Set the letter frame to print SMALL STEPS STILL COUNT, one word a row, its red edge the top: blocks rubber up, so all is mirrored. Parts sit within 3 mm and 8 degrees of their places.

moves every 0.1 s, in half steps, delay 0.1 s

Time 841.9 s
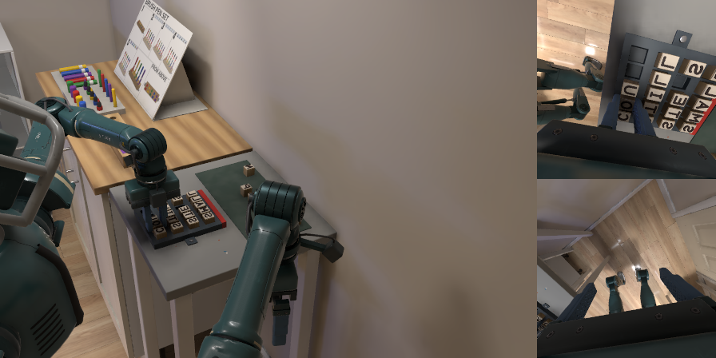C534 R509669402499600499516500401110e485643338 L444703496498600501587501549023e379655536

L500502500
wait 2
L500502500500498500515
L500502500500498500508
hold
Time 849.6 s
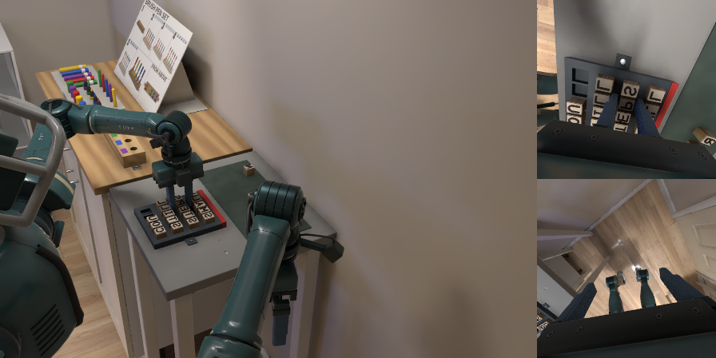C534 R509669402499600499516500401110e485643338 L456702517499600502587500549031e382656536

L521472522
L537480540
L551488557500498500500
L560494565
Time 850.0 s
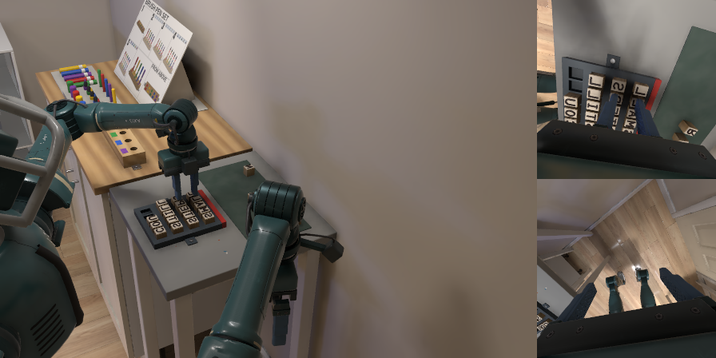C534 R509669402499600499516500401110e485643338 L460697522499600501587500549031e386658537

L564498567500496500500
L564498567e565510497
L560498570
L562498571503498500500
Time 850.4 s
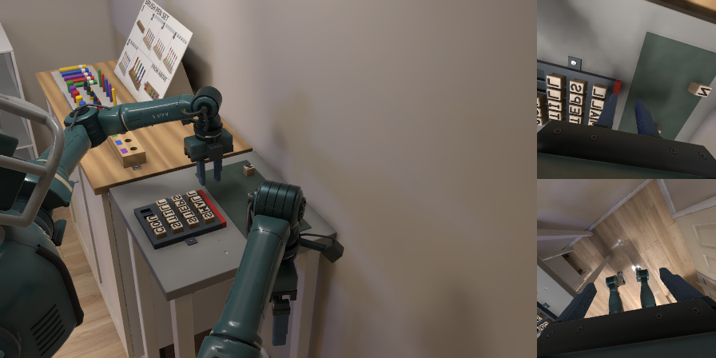C534 R509669402499600499516499401110e485643338 L475696538498600500586501551031e403662536

L563500570503496500500
L565500569
L564502567502498499500
L554506557
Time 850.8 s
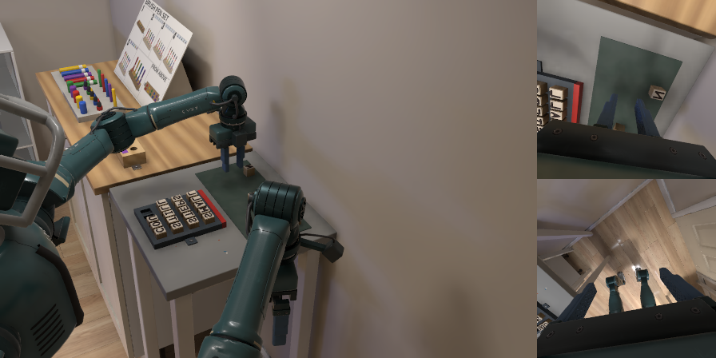C534 R509669402499600499516499401110e485643338 L489696553498600500585502553031e422661531

L535508539
L518508522
L507508510
L504508505502498499500
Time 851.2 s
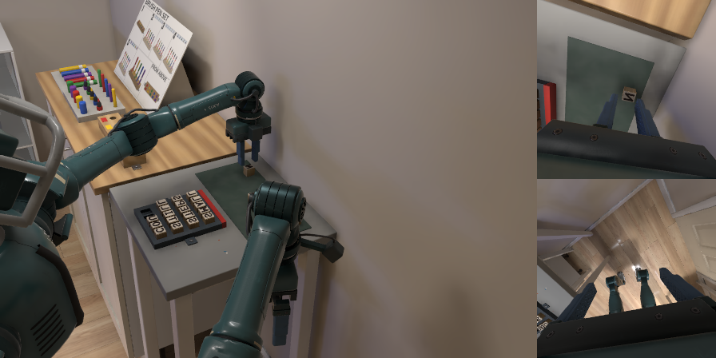C534 R509669402499600499516500401110e485643338 L495697561498600501585501553031e430660528

L501504502
hold
hold
hold
L500512500
